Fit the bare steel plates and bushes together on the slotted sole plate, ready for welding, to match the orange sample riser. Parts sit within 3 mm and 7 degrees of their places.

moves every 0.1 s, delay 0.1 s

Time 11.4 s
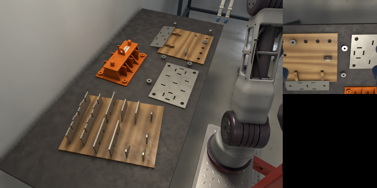C549 R605630495500600500460500408126t518426647i518574647m482574647r482426647e596569401

hold
R497504500t500504500i500496500m500496500r500504500
R493510499t500507500i500493500m500493500r500507500
R487520498t500510500i500490500m500490500r500510500
R481529497t500510500i500490500m500490500r500510500
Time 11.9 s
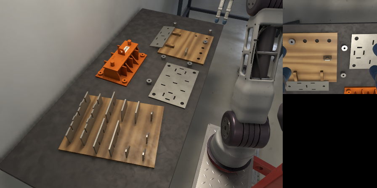C549 R603632495500600500460500408120t518432647i518568647m482568647r482432647e595569401

R476538497t500508500i500490500m500490500r500510500
R472542495t500506500i500490500m500490500r500510500
R471544495t500505500i500489500m500489500r500511500
R470544495t500506500i500489500m500489500r500511500
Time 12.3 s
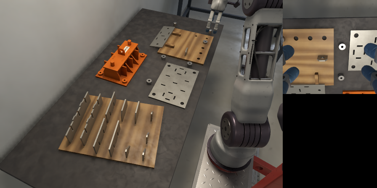C549 R593647494500600500460500408097t518442647i518555647m482555647r482445647e592569400

R472544496t500507500i500489500m500489500r500511500
R472544496t500508500i500489500m500489500r500511500
R472545497t500508500i500489500m500489500r500511500
R472546498t500508500i500489500m500489500r500511500
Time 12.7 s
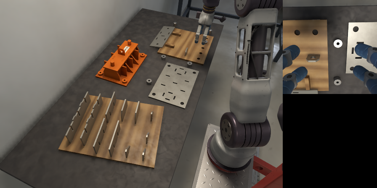C549 R582665492500600500460500408075t518451647i518542647m482542647r482458647e587570403

R474547499t500508500i500489500m500489500r500511500
R476548499t500508500i500495500m500495500r500505500
R482549499t500509500i500494500m500494500r500506500
R488547499t500510500
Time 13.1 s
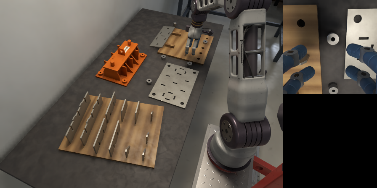C549 R572684492500600500460500408054t518461647i518532647m482532647r482468647e583575409

R495539500t500501499i500497499m500497499r500503499
R498529499t500508498i500487497m500487497r500513497
R500517499t500503500i500499500m500499500r500501500
Rt500504500
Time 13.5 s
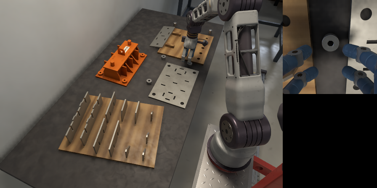C549 R569699491500600500460500408038t518470646i518523646m482523646r482477646e580580415

Rt500502501i500505501m500505501
hold
R500500500t500501500
R500502500
R500508499
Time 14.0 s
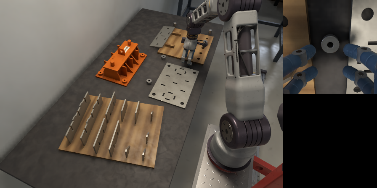C549 R569700491500600500460500408039t518473647i518527647m482527647r482473647e580581416

R501514499
R501516499
R500512500
R500507500
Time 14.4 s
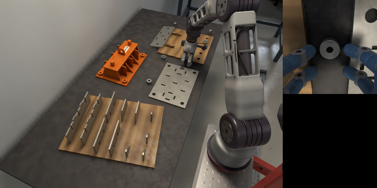C549 R570705491500600500460500408039t518473646i518527647m482527647r482473647e580582418

hold
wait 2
R499500500t500502500i500498500m500498500r500503500
R498501500t500505500i500494500m500494500r500505500
Rt500508500i500491500m500491500r500505500
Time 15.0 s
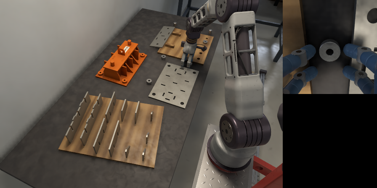C549 R570706491500600500460500408038t518473646i518527647m482527647r482473647e580583418

Rt500505500i500495500m500495500r500506500
Rt500505500i500495500m500495500r500506500
Rt500501499i500498499m500499499r500502499
Rt500505498i500491497m500493497r500506497
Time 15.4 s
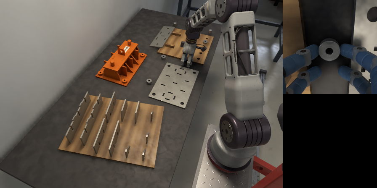C549 R569706491500600500460500408026t518479647i518521647m482520647r482480647e580583418

Rt500509496i500485494m500487495r500511495
Rt500512496i500482494m500485495r500514495
Ri500484494
R500500500t500512496i500483494
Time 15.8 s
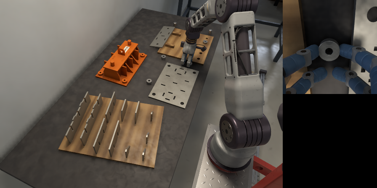C549 R569706491500600500460500408024t518480646i518519646m482508642r482490642e580583418

Rm500497499r500503499
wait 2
R500499500
R500497500
R500491499
R501485497500499500500
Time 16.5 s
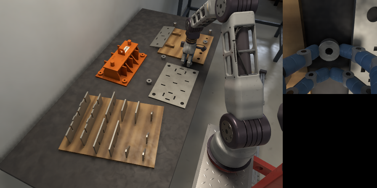C549 R569706491500600500460500408024t518480646i518519646m482506642r482493642e580583418

R503481490500497500500
R505481482500495500500
R508485470500492500500
R509491463500490500500
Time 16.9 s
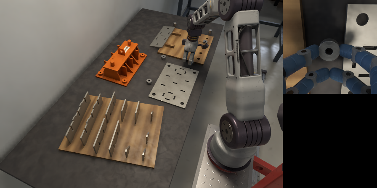C549 R570699487500600500464500407024t518480646i518519646m482506642r482493642e581578413

R509499464500491500500
R507507472499493500500
R504513484499495500500
R501513493
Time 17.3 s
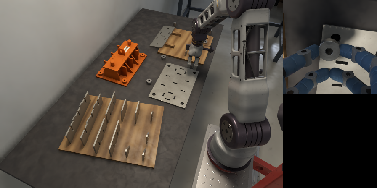C549 R573698474500600500475500403024t518480646i518519646m482506642r482493642e583572405

R500509498
hold
hold
hold
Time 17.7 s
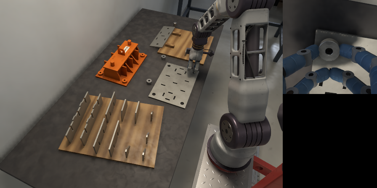C549 R574702472500600500477500403023t518480646i518519646m482506642r482493642e582572406

R500502500
R500504500
R499505499
R499506499
R499507499
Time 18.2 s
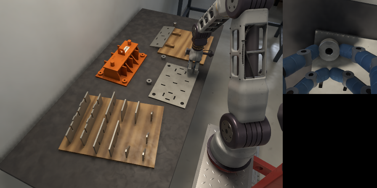C549 R574703472500600500477500403023t518480646i518519646m482506642r482493642e582573406

R500507499
hold
hold
R500501500
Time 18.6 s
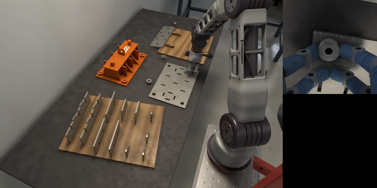C549 R574706472500600500477500403023t518480646i518519646m482506642r482493642e582574408

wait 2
Rt500506498i500492497m500499499r500501499
R500500500t500499500i500499500m500499500r500501500
R500499500i500501500m500501500r500499500
hold
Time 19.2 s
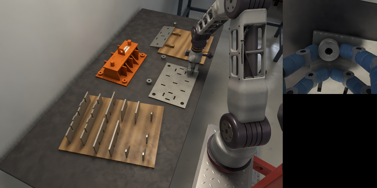C549 R573706472500600500477500403026t518478646i518520646m482506642r482492642e582574408

Rt500500499i500501500m500501500r500499500
R500499500t500499500i500501500m500502500r500498500
R500498500t500495500i500505500m500506501r500494501
R500495500t500494501i500505500m500514503r500487503
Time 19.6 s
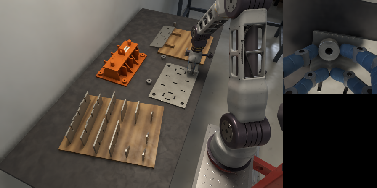C549 R573705472500600500477500403029t518477646i518522646m482508642r482491642e582574407

R500487500t500496500m500515503r500487503
R501478500t500499500m500512503r500489503
R501474500t500501500m500507502r500493502
R501477500m500504501
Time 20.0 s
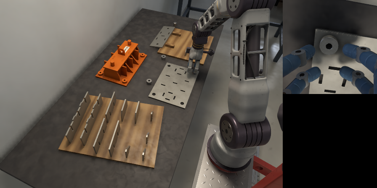C549 R574699471500600500477500403038t518472646i518526646m482523646r482477646e583572405

R500486501
hold
R500500500r500499500
hold
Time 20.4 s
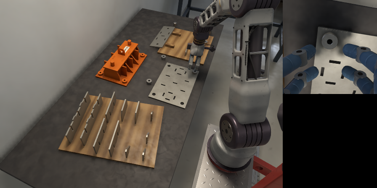C549 R574694472500600500477500403037t518473647i518526646m482526646r482474647e583569401

hold
B500498500
B500492500
B500483500
B500473500
B500463500
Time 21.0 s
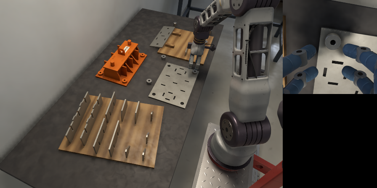C549 R575694474500600500477500403037t518473647i518526646m482526646r482474647e584569404

B499455500
B499447500
B500441499
B500435499
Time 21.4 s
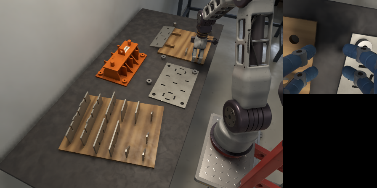C549 R582694489500600500477500403037t518473647i518526646m482526646r482474647e591569419

B499431499
B499427500
B500425500
B500424500
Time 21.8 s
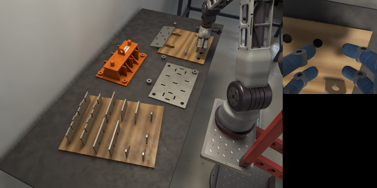C549 R593694515500600500477500403037t518473647i518526646m482526646r482474647e602569444

B499424500
B499426500
B500429499
B500433499
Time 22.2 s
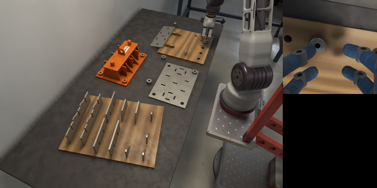C549 R606694542500600500477500403037t518473647i518526646m482526646r482474647e615569472

B499437500
B499443500
B500451500
B500459500
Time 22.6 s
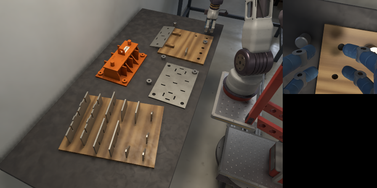C549 R616694566500600500477500403037t518473647i518526646m482526646r482474647e625569495

B500468500
B500477500
B500486500
hold
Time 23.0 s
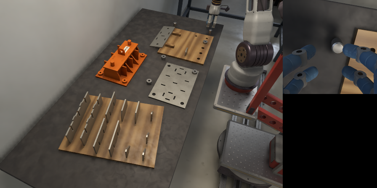C549 R622695579500600500477499403037t518473647i518526646m482526646r482474647e631569508

hold
hold
R497499493t500499500i500501500m500502500r500499500
R493499485
